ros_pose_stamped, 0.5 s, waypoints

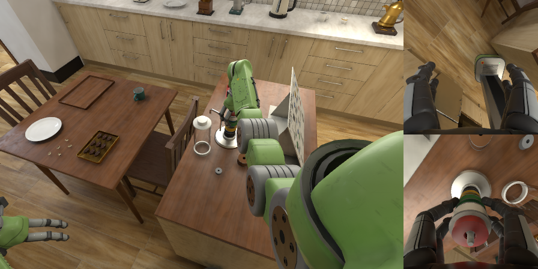R 609 -466 136, 0 0 -100, -5 100 0, 39, tips 19 -28 146, 18 27 146, -18 27 146, -18 -28 146. L 416 307 201, 0 0 -100, 0 -100 0, 126, tips 18 74 147, 18 -74 147, -18 -74 147, -18 74 147. Base. Head -28 50. Camera 103 -37 802, 57 -30 -77, -47 -88 0
right_pose: {position: {x: 0.6087, y: -0.4664, z: 0.1357}, orientation: {x: -0.023, y: 1.000, z: 0.001, w: 0.000}}
right_gripper: {position: 0.0386}
right_thumb: {thumb_x: 0.0187, thumb_y: -0.0275, thumb_z: 0.1462}
right_index: {index_x: 0.0184, index_y: 0.0270, index_z: 0.1463}
right_middle: {middle_x: -0.0184, middle_y: 0.0272, middle_z: 0.1462}
right_ring: {ring_x: -0.0184, ring_y: -0.0278, ring_z: 0.1462}
left_pose: {position: {x: 0.4164, y: 0.3067, z: 0.2014}, orientation: {x: -1.000, y: 0.000, z: 0.000, w: 0.001}}
left_gripper: {position: 0.1261}
left_thumb: {thumb_x: 0.0184, thumb_y: 0.0740, thumb_z: 0.1466}
left_index: {index_x: 0.0184, index_y: -0.0741, index_z: 0.1465}
left_middle: {middle_x: -0.0184, middle_y: -0.0741, middle_z: 0.1465}
left_ring: {ring_x: -0.0184, ring_y: 0.0741, ring_z: 0.1465}
base: {forward: 0.0000, left: 0.0000, turn_left: 0.000}
head: {pan: -0.489, tilt: 0.871}

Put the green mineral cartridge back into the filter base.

right_pose: {position: {x: 0.6082, y: -0.4666, z: 0.1362}, orientation: {x: -0.023, y: 1.000, z: 0.001, w: 0.000}}
right_gripper: {position: 0.0535}
right_thumb: {thumb_x: 0.0189, thumb_y: -0.0363, thumb_z: 0.1463}
right_index: {index_x: 0.0184, index_y: 0.0372, index_z: 0.1467}
right_middle: {middle_x: -0.0184, middle_y: 0.0378, middle_z: 0.1466}
right_ring: {ring_x: -0.0184, ring_y: -0.0379, ring_z: 0.1467}
left_pose: {position: {x: 0.4163, y: 0.3065, z: 0.2015}, orientation: {x: -1.000, y: 0.000, z: 0.000, w: 0.000}}
head: {pan: -0.487, tilt: 0.871}
